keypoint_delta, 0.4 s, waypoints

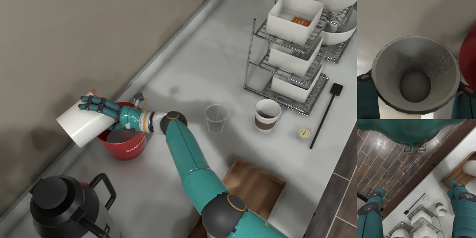R 476 646 375, 0 100 0, -98 0 -19, 126, tips 0 -75 146, 12 74 147, -12 74 147. L -291 769 576, -97 7 23, 9 99 8, 101, tips 0 58 147, 12 -62 149, -12 -59 147. Camera 1016, -6 81 58, 100 7 0

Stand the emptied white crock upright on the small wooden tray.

R501500500500500499500500500 L532458473546528541482589486t500469499i500504501m500537499
